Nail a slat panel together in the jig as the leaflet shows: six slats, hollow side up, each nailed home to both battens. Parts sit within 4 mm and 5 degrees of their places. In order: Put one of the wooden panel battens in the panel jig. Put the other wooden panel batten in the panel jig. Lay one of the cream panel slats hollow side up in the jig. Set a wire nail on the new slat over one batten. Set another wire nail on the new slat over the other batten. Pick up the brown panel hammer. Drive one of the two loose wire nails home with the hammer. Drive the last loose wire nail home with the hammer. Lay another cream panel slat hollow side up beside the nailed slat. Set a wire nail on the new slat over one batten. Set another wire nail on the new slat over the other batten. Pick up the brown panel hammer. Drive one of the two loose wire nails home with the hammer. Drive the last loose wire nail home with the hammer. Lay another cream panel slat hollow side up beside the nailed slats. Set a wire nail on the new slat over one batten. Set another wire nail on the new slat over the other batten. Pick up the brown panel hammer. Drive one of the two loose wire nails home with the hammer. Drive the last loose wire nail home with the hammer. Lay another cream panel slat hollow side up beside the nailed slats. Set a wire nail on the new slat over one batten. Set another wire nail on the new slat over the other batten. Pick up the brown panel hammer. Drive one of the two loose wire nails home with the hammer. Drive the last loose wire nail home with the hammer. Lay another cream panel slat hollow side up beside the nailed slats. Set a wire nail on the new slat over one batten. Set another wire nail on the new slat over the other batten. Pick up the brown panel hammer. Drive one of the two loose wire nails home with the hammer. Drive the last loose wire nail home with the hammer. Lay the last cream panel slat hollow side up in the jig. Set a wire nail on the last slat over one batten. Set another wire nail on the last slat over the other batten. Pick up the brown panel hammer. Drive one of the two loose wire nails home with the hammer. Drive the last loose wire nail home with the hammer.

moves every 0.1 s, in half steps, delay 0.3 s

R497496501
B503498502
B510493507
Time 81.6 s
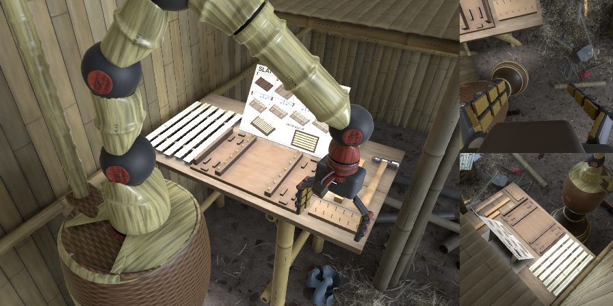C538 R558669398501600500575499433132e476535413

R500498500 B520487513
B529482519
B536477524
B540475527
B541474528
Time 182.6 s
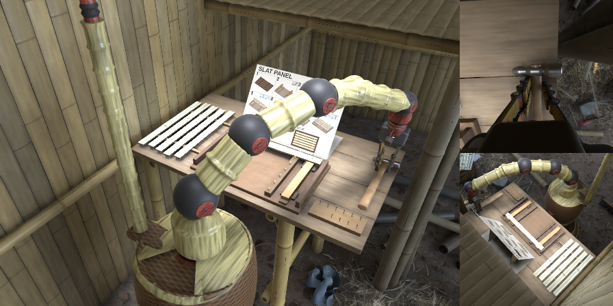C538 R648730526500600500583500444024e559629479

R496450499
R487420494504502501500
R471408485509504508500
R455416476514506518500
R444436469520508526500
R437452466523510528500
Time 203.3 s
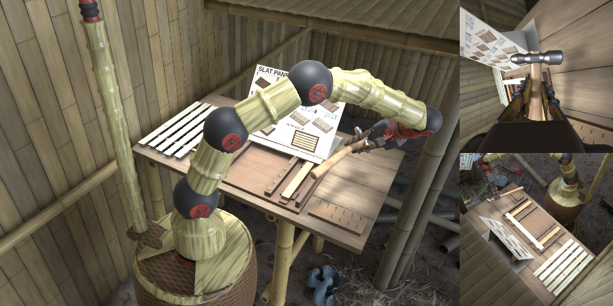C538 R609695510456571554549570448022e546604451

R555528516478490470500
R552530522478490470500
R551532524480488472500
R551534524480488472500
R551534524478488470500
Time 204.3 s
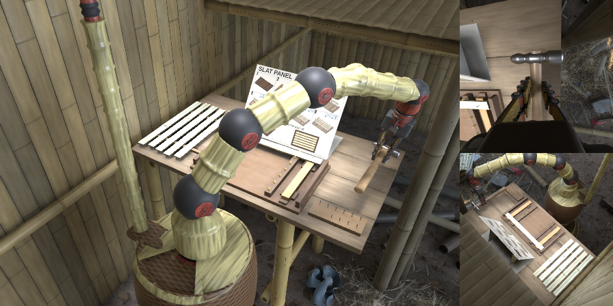C538 R640713518491599507582511443022e553617470

R496544499
R494526498
R496506499
hold
hold
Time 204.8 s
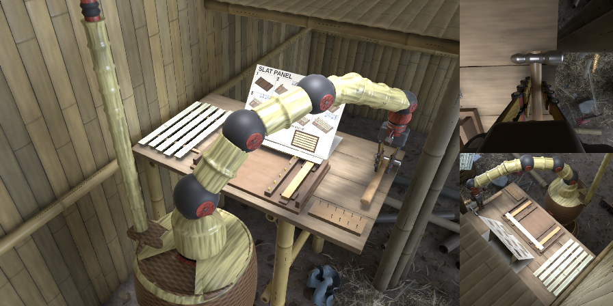C538 R645729521500600500584500446022e556624475

hold
R497498500500498500520
hold
R497498500500500500500
hold
hold
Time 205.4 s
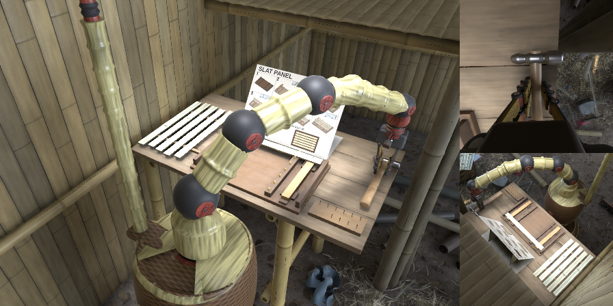C538 R645730521500600500584500446022e556625475

hold
hold
hold
hold
hold
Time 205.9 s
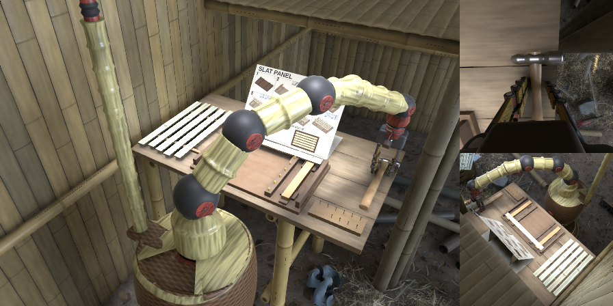C538 R645730521500600500584500446042e556625475

R497480500
R497464500
R505446510500502500500
R510442519
R514452523500504500500
R510470519
R504484511
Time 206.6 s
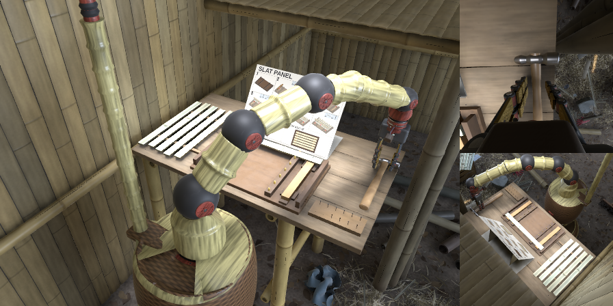C538 R646723522500600500584500445042e555623475

hold
hold
hold
hold
hold
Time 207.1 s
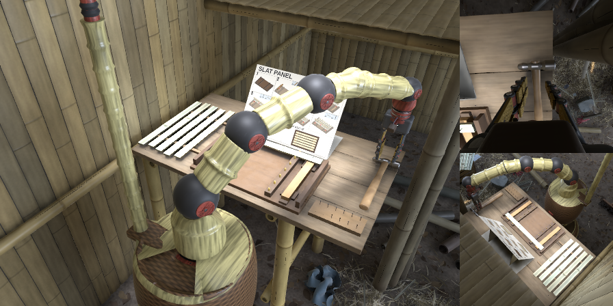C538 R648717526500600500583500444042e557625477

hold
R501514499
R504530498
R503542497
R501540499
R497538497
R496530499
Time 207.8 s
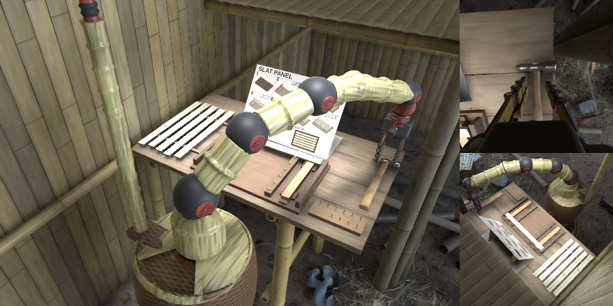C538 R648721526500600500583500444042e558627478

R497514500
hold
hold
R497496497500500500460
R497496497500500500460
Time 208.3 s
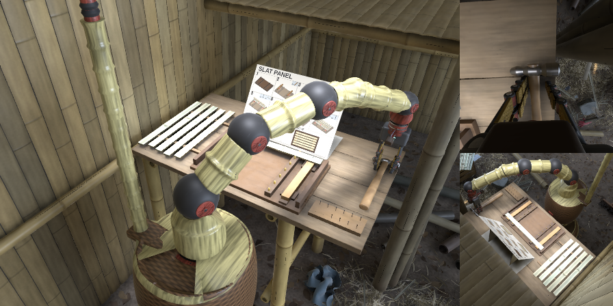C538 R649731526500600500583500444042e559631478

R497496500500500500460
hold
R497496500500500500460
hold
hold
hold
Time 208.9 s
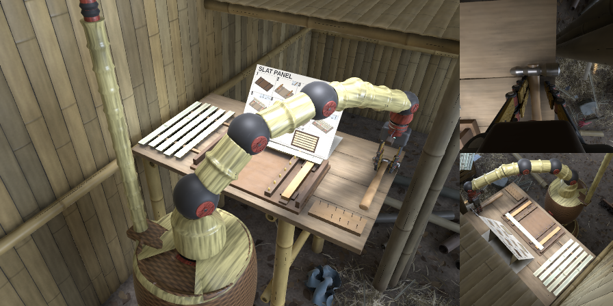C538 R649731526500600500583500444038e559631478

hold
hold
hold
hold
R497474497
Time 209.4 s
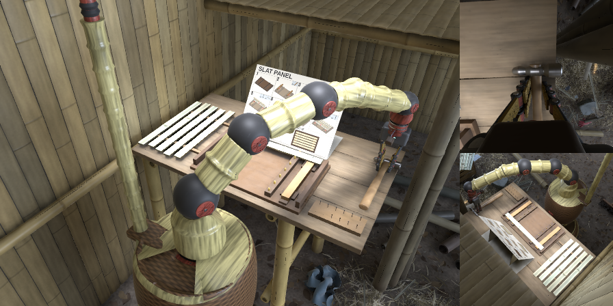C538 R649731526500600500583500444024e559631478

R494450498
R487420494504502501500
R472406486507504507500
R455416476514506518500
R443436471520510526500
R436452467525510530500
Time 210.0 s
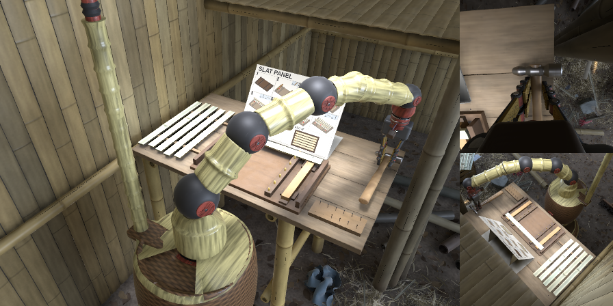C538 R647721525499600502582502443024e557626477

R433452465525510530500
R430450465525510530500
R428450466523510531500
R429454472523510531500
R429458477525510530500
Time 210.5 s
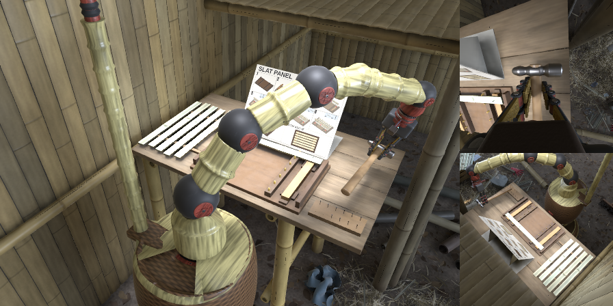C538 R632706517478595522574531440024e553613465

R431462484526510528500
R437466490527512524500
R443472495530514521500
R448474502531516519500
R451478504531516516500
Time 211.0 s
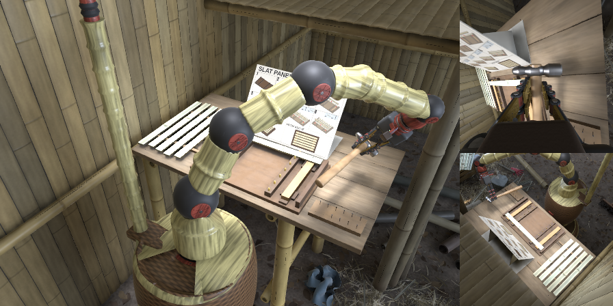C538 R616697511460581542558558443024e548605454

R451478507532516515500
R450480509532516515500
R448480510531516516500
R450482512531516516500
R451482513532516515500
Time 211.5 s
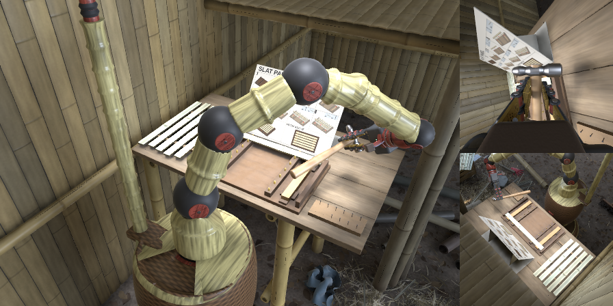C538 R603692512457559568540580456024e541600447

R450482514534516516500
R448482513534516516500
R450482512532516515500
R450482512532516515500
R450482512531516516500
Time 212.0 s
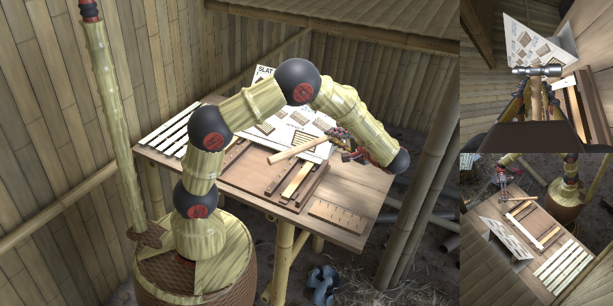C538 R588688516464528589521595479024e536599443

R448482513532516515500
R451482513532514515500
R453484511531514514500
R464488508523512510500
R472490505517508507500
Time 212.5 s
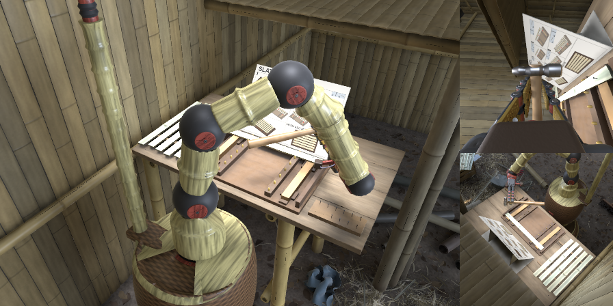C538 R576684519477497597507600505024e533600442

hold
R494494500
hold
hold
hold
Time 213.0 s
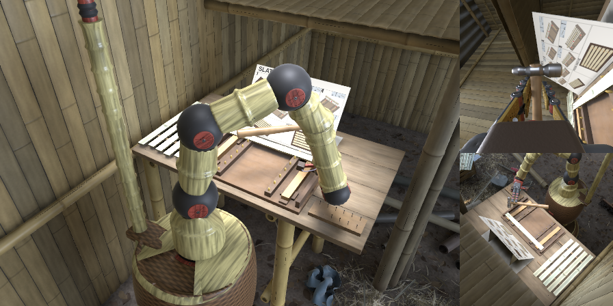C538 R569683521485480597500598520024e532603445

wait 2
R497500500501500501500
R499526504496500502500
R499636523469502496500
R498710533450502493500
R498550509489502501500
R499358477530502505500
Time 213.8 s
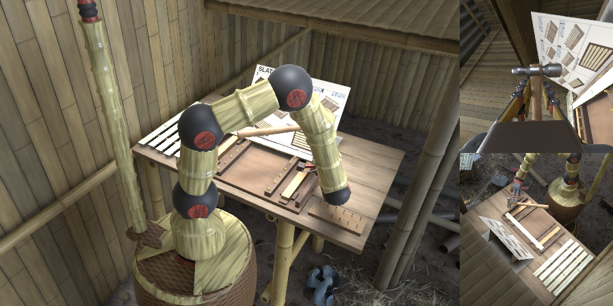C538 R569685521485481597500598519024e534604445

R494446489503500500500
R488628516468498493500
R501548511497500500500
R506366484533500505500
R496448489504500501500
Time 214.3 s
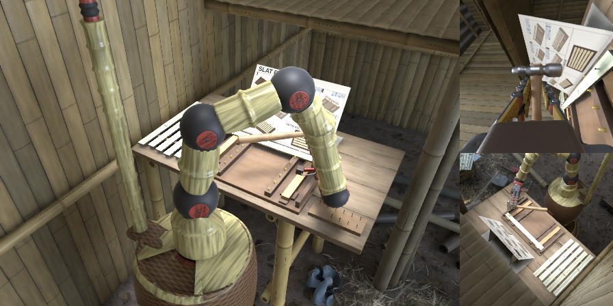C538 R569695523486493599502600508024e535605445

R485626514468500493500
R496546507497500500500
R505364483533500505500
R496448489504500501500
R487626515468500493500
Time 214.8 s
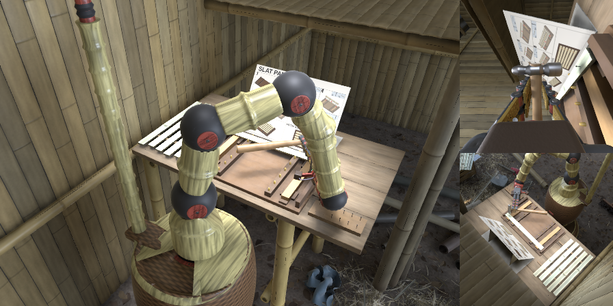C538 R568707524485500599503600501023e539611448

R496546507496500502500
R505366483533500505500
R496450489507500501500
R487626515470498495500
R498544509496500502500
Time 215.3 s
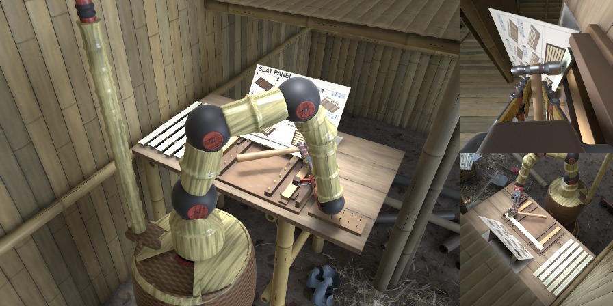C538 R568707525486497599502600504024e539612448

R505362483533500505500
R496448489504500501500
R487628515468500493500
R496546507494500500500
R503364481533500505500
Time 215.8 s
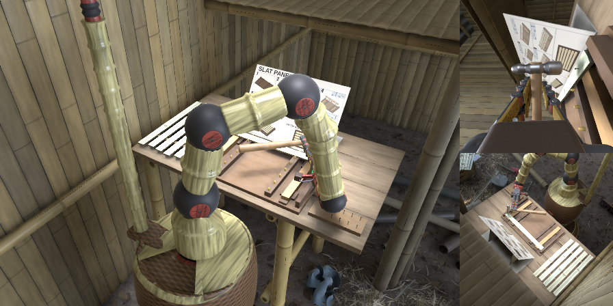C538 R569696524486489598500599511023e536608446

R496448489506500502500
R487626515470500495500
R496544507494500500500
R503364481531500504500
R498446490503500500500
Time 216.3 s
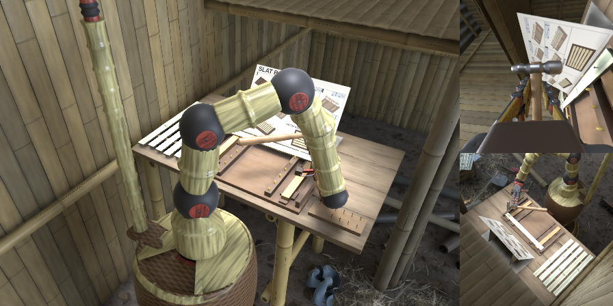C538 R568696523486492599502600508023e535606446

R487624515468498493500
R496544507496500502500
R503364481533500505500
R496446489503500500500
R488624513468498493500e539540519
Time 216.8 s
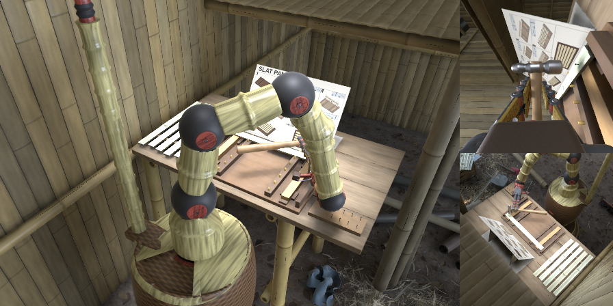C538 R567708524485500599503600501023e539612448

R496544507496500502500
R505362483533500505500
R498446490503500500500
R487624512468500493500
R496544507496500502500
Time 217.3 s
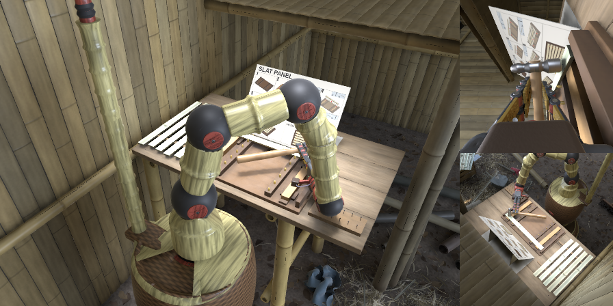C538 R566711525485499599503600502024e540614448

R504340480537500506500
R498312469534500504500
R487410481520498499500
hold
hold
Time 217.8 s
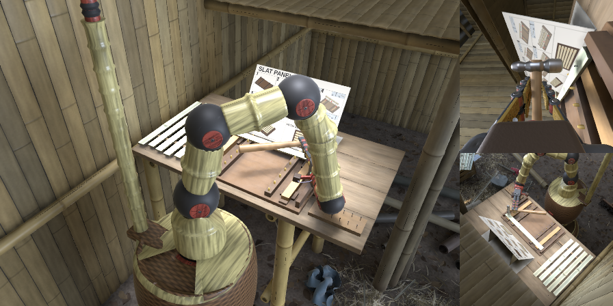C538 R568703524486492599500600508023e535608446

R500496500
hold
hold
hold
hold
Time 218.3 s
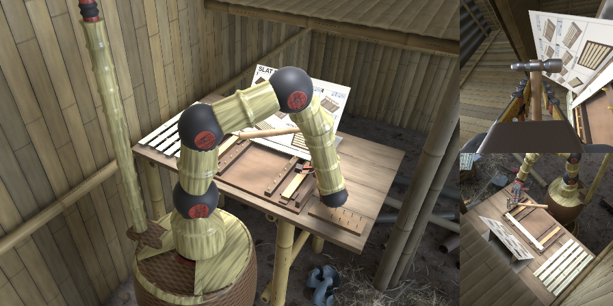C538 R567685521485480597499598520023e533605445

R496494504496500499500
R496514510487500497500
R496626523463500494500
R498708530448502492500
R498554509487502499500
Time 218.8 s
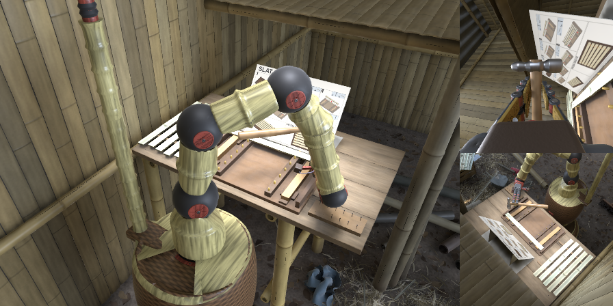C538 R567685521485480597499598520023e532604445

R499358480530500505500
R494448489504500501500
R491628513468500493500
R498546509496500502500
R505362486533500505500
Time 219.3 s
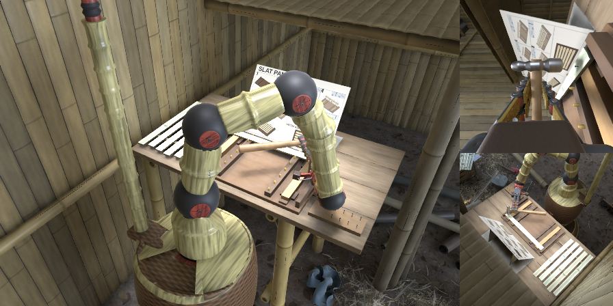C538 R568696524486493599501600507023e533606446

R496448489507500501500
R488628511468500493500
R495546506496500502500
R503362484533500505500
R498446490503500500500
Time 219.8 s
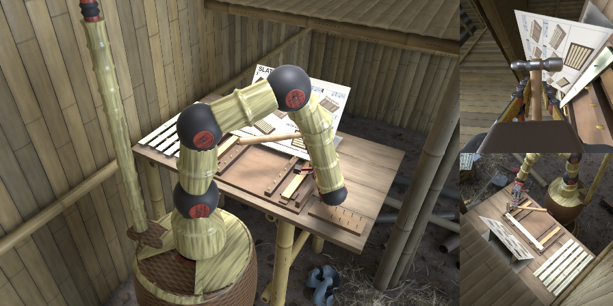C538 R567696524486496599503600504023e532604446

R488626511468498493500
R496546507496498502500
R503364484532500507500
R497446492503500500500e483468493
R485624511468500493500e542540521
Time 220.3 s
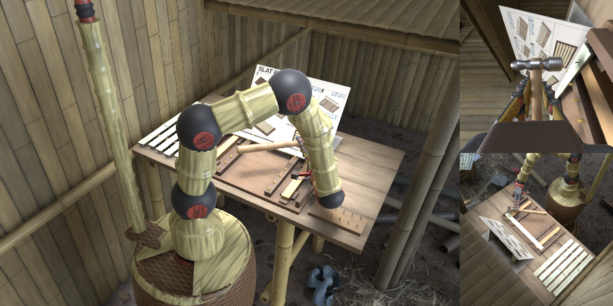C538 R565708525485503599504600497023e537610448

R496546507496500502500
R505364486533500505500
R498446490504500498500
R486626509468500493500
R496546507496500502500
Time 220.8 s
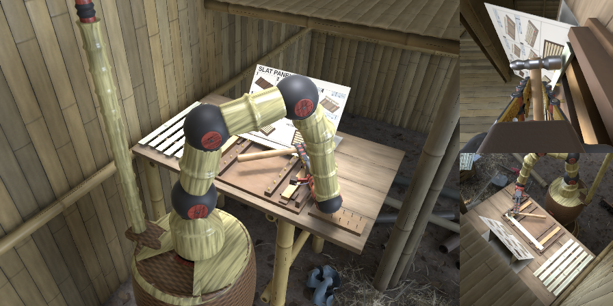C538 R565711526485503599504600498024e538611448

R505364486533500505500
R497448492503500500500
R488626511468500493500
R496546507497500500500
R505364486533500505500
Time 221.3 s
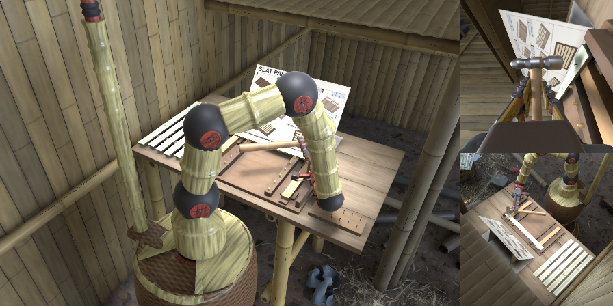C538 R567697524486493599501600507023e534606446

R495448490503500500500
R486628509468498493500
R496548507497500500500
R506364487533500505500
R497446492503500500500
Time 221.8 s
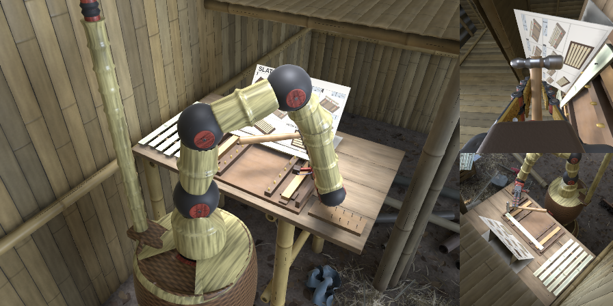C538 R566696523486496599503600504023e532604446

R485628511467498492500
R495548506494500500500
R505364486532500507500
R498446490504500501500
R488628511468500493500
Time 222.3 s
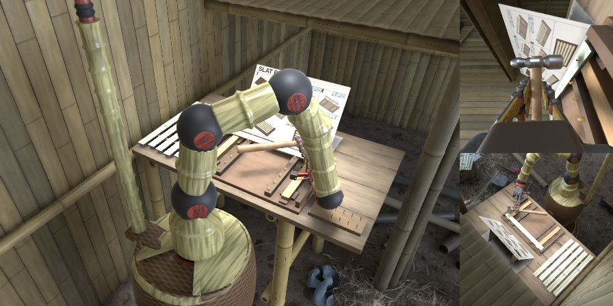C538 R564708525485503599504600497023e537610448

R495546506496500499500
R503340481537500506500
R497312473534500504500
R488412484
R496486499508498499500
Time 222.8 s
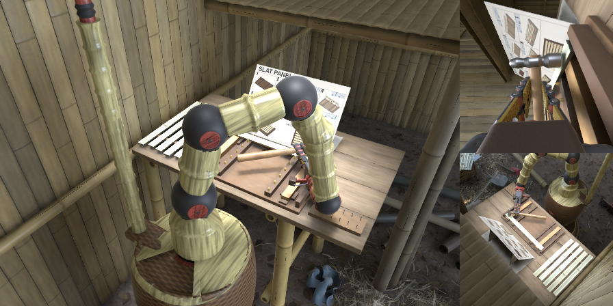C538 R564711525485502599504600498023e538612448

R503500503504498501500
R500496500
hold
hold
hold
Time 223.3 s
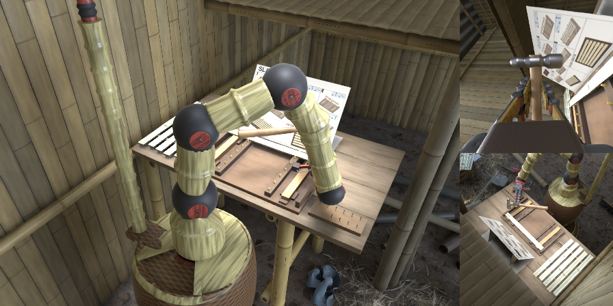C538 R565686522485484598500599516022e530603445

hold
R496496502
R493520505494500498500
R494632519467500495500
R496710526450502493500
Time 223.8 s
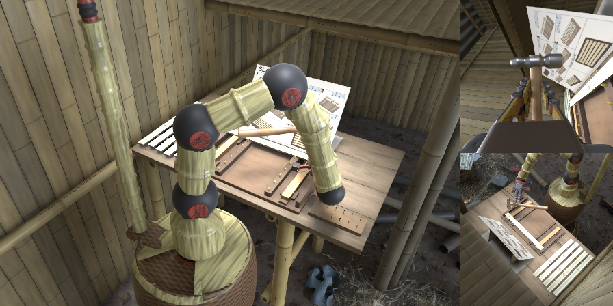C538 R565686522485484598500599516022e530603445

R498552506487502499500
R499358480529502504500
R495450490506500502500
R491630513470498495500
R499546510496498502500
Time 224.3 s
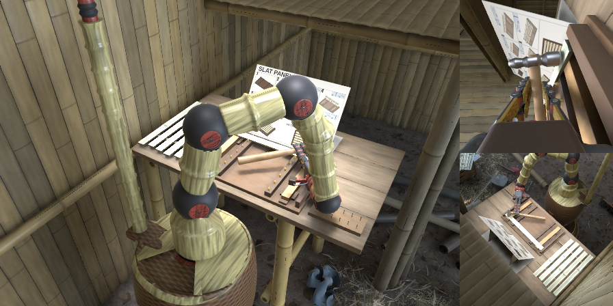C538 R565709526486501599503600499023e537611448

R503362484533500505500
R495448488504500501500e488474492
R488626511468500493500e545542521
R498544509496500502500
R505364486533500505500
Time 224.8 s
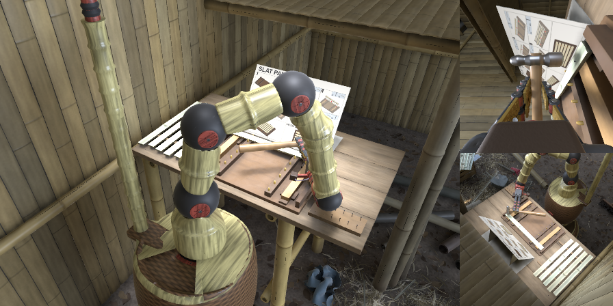C538 R565698524486494599501600506022e533606446

R496448489503500500500
R486626509468500493500
R495544506496500502500
R503362487533500505500
R497450492503498500500
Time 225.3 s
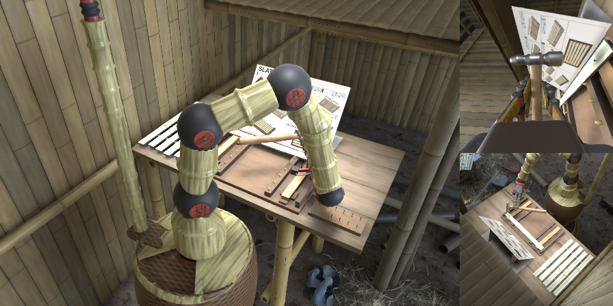C538 R564697523485497599503600503022e532604446

R488626511468500493500
R496544504497500500500
R503340481539500505500
R497314473536498505500
R488410484518498500500
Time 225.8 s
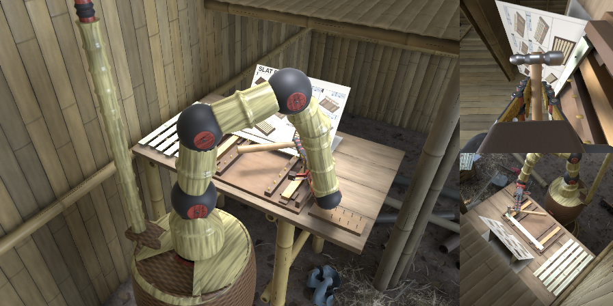C538 R563709525485504599503600496022e537609448

hold
hold
hold
hold
hold
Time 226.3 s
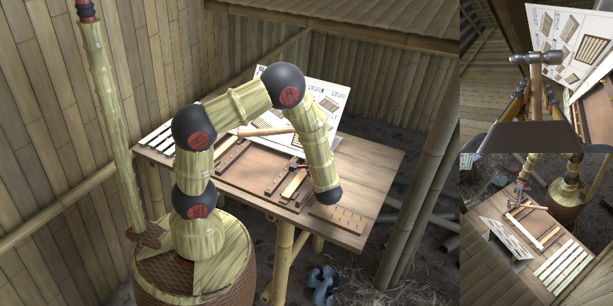C538 R563686522485485598500599515022e530602445

hold
hold
R508496497496496496500
R518498495488492492500
R533500489481488488500
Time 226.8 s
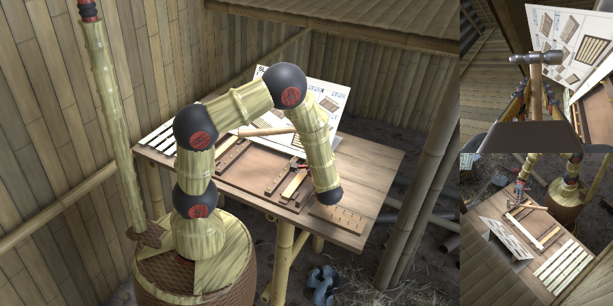C538 R563686522485485598500599516022e530602445

R543502487477486487500
R550504486472486486500
R550506486471486485500
R550504486472484483500
R550504486472484483500
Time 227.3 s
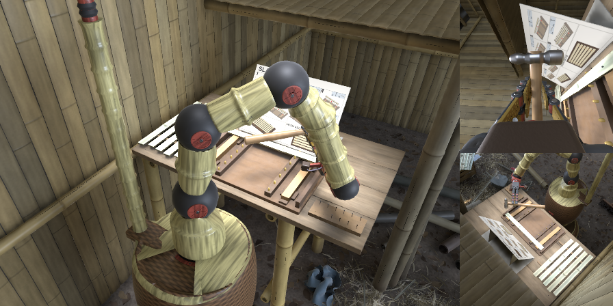C538 R570687520476498597505600503022e531600443

R550504486471484485500
R550504486471484485500
R551504484471484485500
R551504484472486483500
R551504484472486483500
